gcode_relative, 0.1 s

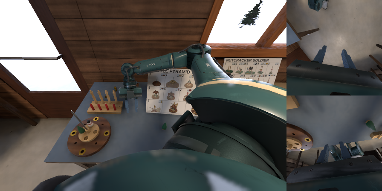R 364 -228 141, -39 30 -87, -61 -80 0, 34. L 328 470 284, 0 0 -100, -20 98 0, 50. Base. Head -43 43. Camera 91 -55 548, 53 -49 -69, -68 -73 0

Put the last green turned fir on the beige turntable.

M100 (base) -12.7 -14.1 -1.0
